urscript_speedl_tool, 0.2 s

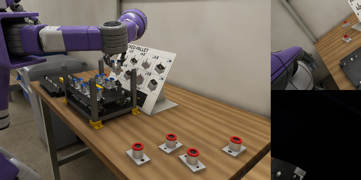R -91 232 939, -2 100 1, -94 -2 -33, 34, tips 15 20 124, 24 69 125, 7 70 126, -10 43 55. L -633 142 1349, 0 100 0, -80 0 -60, 53, tips 15 -13 125, 24 -81 125, 7 -81 125, -10 -40 66. Base. Camera 451, 0 36 93, 100 0 0

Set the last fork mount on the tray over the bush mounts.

speedl(in_tool([0.116, -0.022, 0.120, -0.02, 0.02, -0.70]), a=5) # right
rq_move(205) # right
set_thumb([0.000, 0.000, 0.000]) # right
set_index([0.000, 0.000, 0.000]) # right
set_middle([0.000, 0.000, 0.000]) # right
set_ring([0.000, 0.000, 0.000]) # right
speedl(in_tool([0.000, 0.000, 0.000, 0.00, 0.00, 0.00]), a=5) # left
rq_move(116) # left
set_thumb([0.000, 0.000, 0.000]) # left
set_index([0.000, 0.000, 0.000]) # left
set_middle([0.000, 0.000, 0.000]) # left
set_ring([0.000, 0.000, 0.000]) # left
set_base([0.000, 0.000, 0.00])
